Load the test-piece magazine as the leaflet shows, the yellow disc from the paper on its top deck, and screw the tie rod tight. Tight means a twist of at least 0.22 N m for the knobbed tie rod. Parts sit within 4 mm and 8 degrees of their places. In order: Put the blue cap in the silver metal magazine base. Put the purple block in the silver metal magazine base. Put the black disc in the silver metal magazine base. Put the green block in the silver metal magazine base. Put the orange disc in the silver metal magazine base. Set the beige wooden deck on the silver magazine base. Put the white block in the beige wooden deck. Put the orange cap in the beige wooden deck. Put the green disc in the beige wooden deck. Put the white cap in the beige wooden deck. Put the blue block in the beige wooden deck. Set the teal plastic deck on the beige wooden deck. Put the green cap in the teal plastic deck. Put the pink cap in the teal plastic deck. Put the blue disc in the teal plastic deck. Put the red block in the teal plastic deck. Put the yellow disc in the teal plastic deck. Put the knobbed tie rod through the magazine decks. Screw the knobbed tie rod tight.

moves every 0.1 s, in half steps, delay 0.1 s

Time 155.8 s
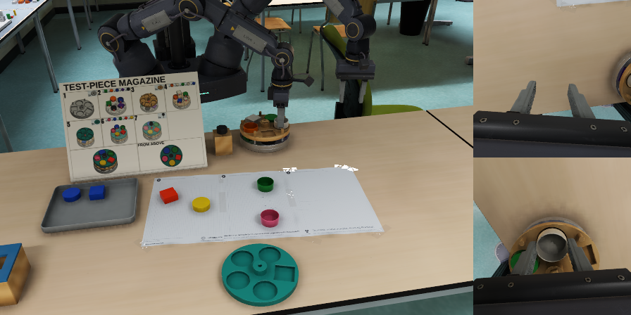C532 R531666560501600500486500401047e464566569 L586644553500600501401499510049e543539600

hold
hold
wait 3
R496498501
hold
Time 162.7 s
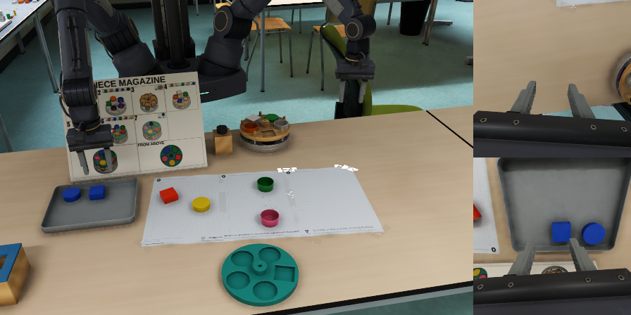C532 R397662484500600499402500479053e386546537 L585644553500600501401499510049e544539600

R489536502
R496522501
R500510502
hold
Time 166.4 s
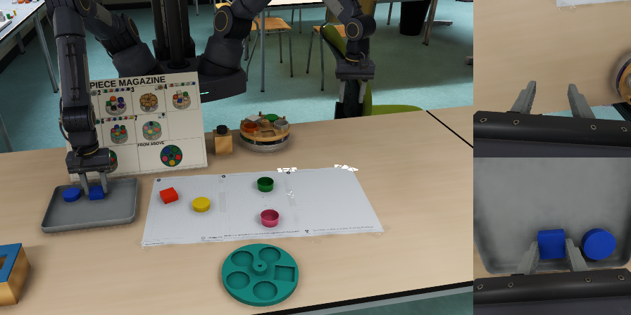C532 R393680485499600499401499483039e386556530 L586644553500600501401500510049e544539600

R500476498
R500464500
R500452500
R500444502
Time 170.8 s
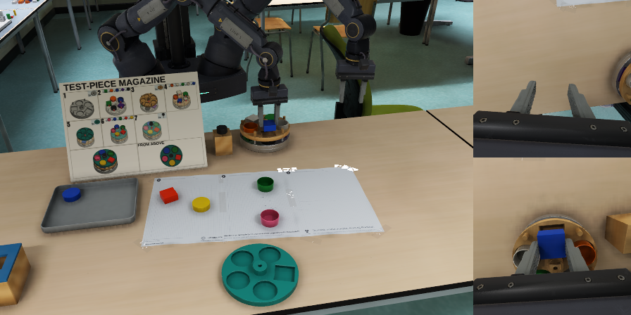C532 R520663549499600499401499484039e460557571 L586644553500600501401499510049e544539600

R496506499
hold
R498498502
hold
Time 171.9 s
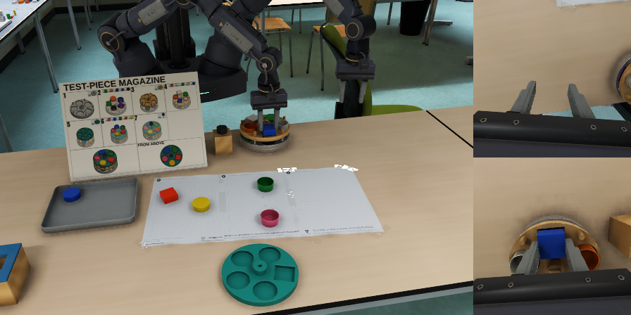C532 R519666549499600499401499485039e461559571 L586644553500600501401499510049e544539600

R498498500
hold
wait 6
R497502504500498498500
R497506504
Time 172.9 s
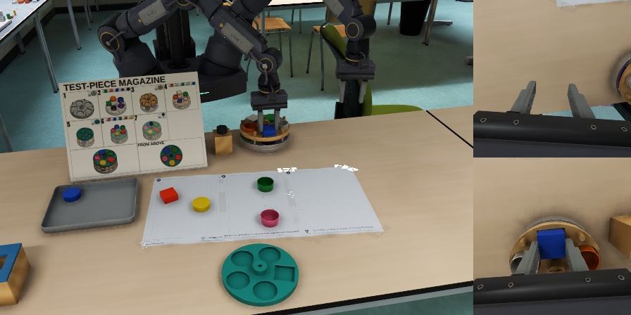C532 R520666549499600499401499486039e461560571 L586644553500600501401499510049e544539600

R498508502500498500500
R498508502500496500500
R498504502
hold
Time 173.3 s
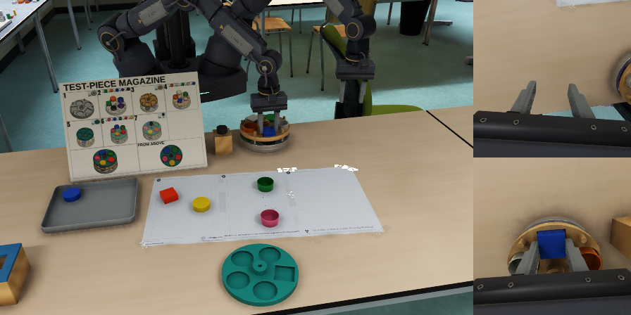C532 R520668549499600500401499483039e461561570 L586644553500600501401499510049e544539600

hold
R498500502498500500514
R498500502498500500508
R498498502500500500500
hold
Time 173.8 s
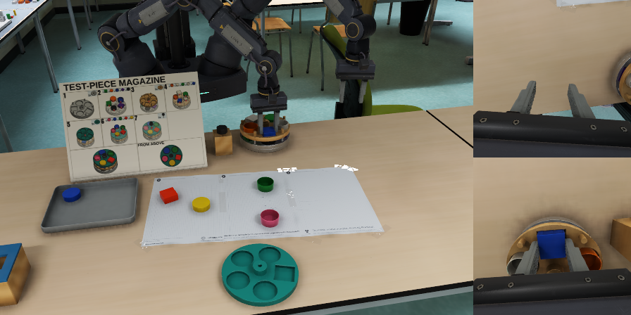C532 R519668549500600499401499483039e462560571 L586644553500600501401499510049e544539600

hold
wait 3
R498490500
R498478500
R498460502
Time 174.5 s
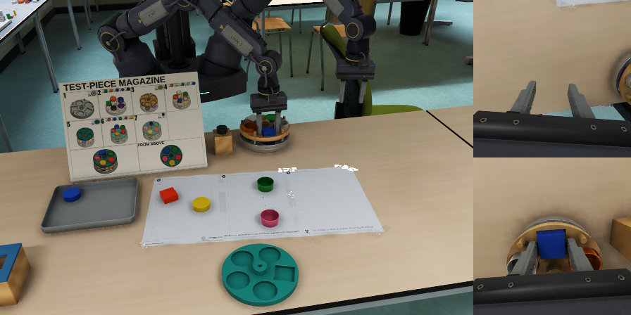C532 R519668549500600499401499483047e461560571 L586644553500600501401499510049e544539600

R496446499
R494436478
R491440451
R489462422
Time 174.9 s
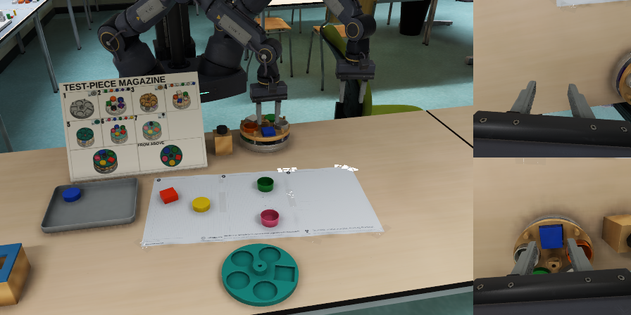C532 R519659549500600499401499483047e458554571 L586644553500600501401499510049e544539600

R485484405500500500504
R469494402
R455494411500500500503
R438496422
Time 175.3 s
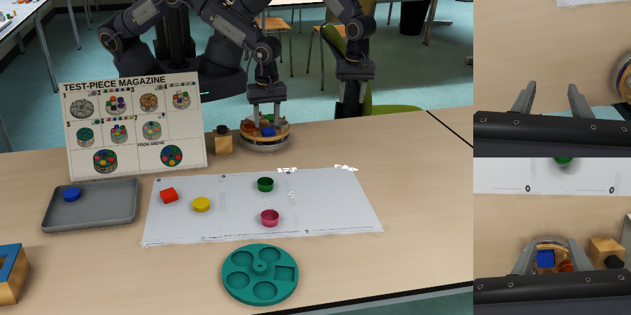C532 R516652529500600499401499483051e454557562 L586644553500600501401499510049e544539600

R424498430
R414498440
R410498449500500500504
R408498451
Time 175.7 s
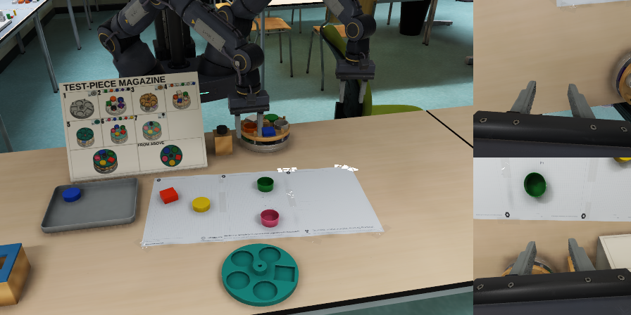C532 R501652513500600500401500483050e445554553 L586644553500600501401499510049e544539600

R410500453500500500508
R414502452
R418502453
R430500461
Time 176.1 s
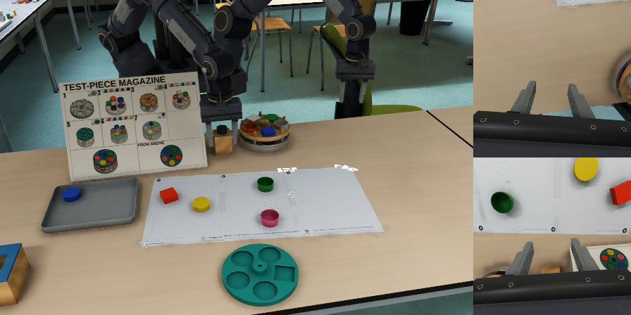C532 R482652502500600500401500483058e434550547 L586644553500600501401499510049e544539600

R443500470
R461500480
R474500489498500502504
R487500495
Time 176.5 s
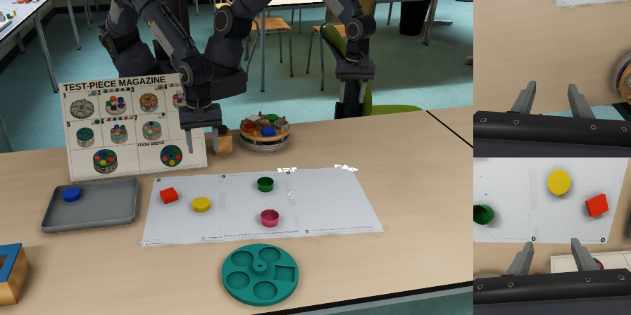C532 R471653495500600500401500483058e427549543 L586644553500600501401499510049e544539600

R496498499500500500500
hold
R500498502500500500504
hold
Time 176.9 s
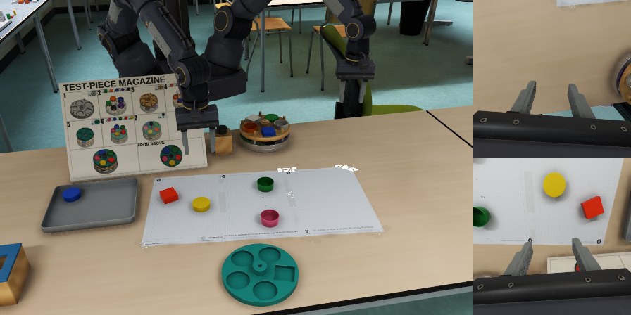C532 R469653494499600499401499483061e427549543 L586644553500600501401499510049e544539600

hold
hold
R498494502 L498494502
R498482502500500500503e498484498 L498480502e500484498
R498464502e500468498 L498462502e500466498
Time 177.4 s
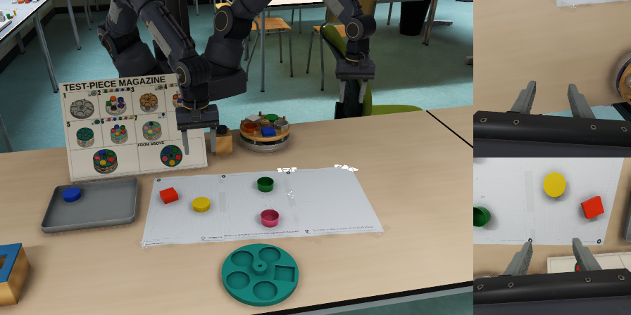C532 R469653494499600499401499483062e427549543 L586644553499600501400499510049e544539600

R498454502500500498495e500458498 L498452502e500458500
R498452502e500458500 L498452502e500458500
R498458502e500460498 L498458500e500460498
R498472502e503474496 L498472500e503470495
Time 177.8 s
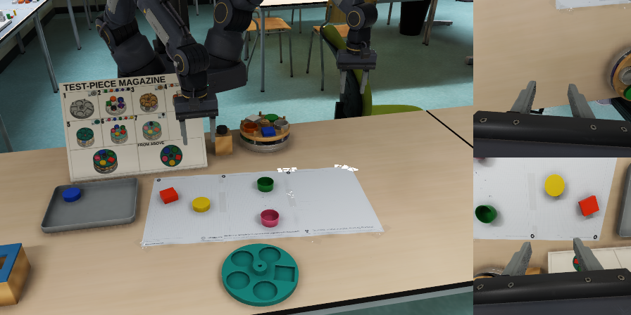C532 R469644494500600499401500483065e426540543 L586635553500600501400499510049e543530601

hold
hold
hold
hold
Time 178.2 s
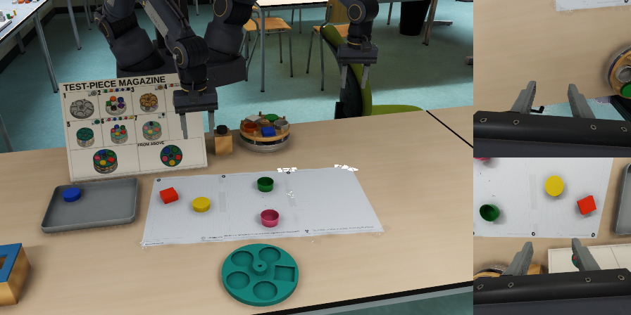C532 R469641494500600500401500483060e427536543 L586632553500600501400499510049e544526600

hold
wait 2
B500501498
B501504491
B504510480
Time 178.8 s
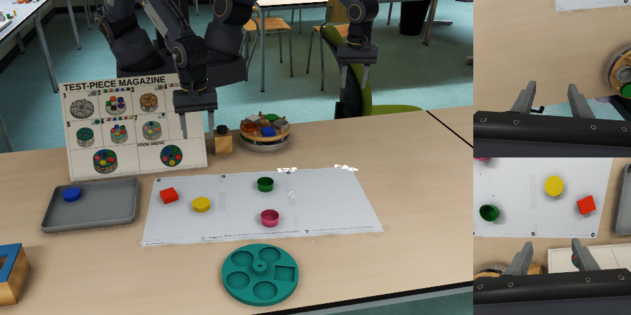C532 R469640494500600499401500483060e427536543 L586631552500600501401500510049e544526600

B506517468
B508522456
B510526447
B512531437
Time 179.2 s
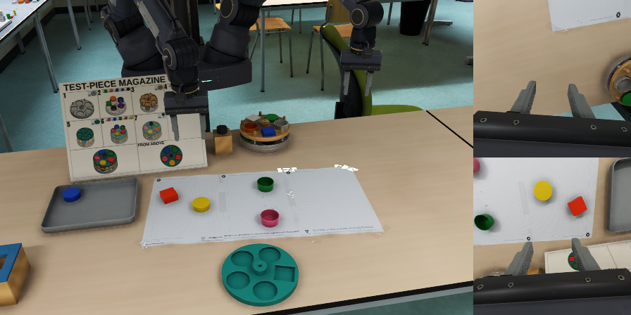C532 R462640491500600499400500494060e426536544 L584631536500600501402499521049e547527590

B513534432
B515537426
B516538422
B515538422
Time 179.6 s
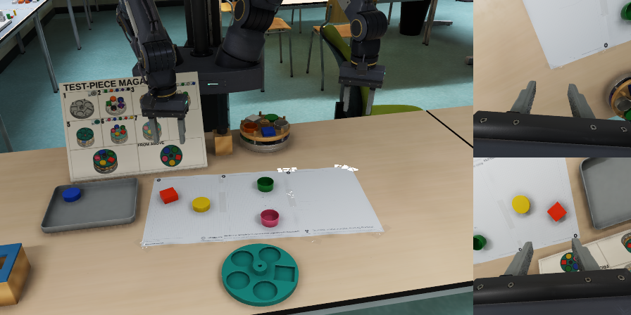C532 R448640486500600500401500515060e424536546 L578631505500600501409499541049e552527567

B515538422
L497496504498500500500 B515537423
B514534431
B512531438
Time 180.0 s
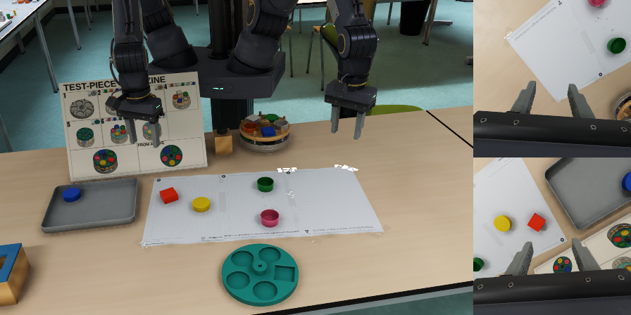C532 R432640484499600500407500537060e422536548 L562632473500600501420500561049e552526539

L499496504 B510528444
B508523454
B506517465
B504511477
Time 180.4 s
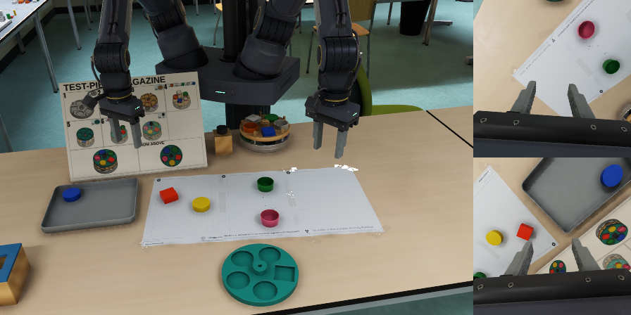C532 R421640486499600500414500551060e421536550 L548631454500600500431500572049e548526520

B502505490
hold
hold
hold
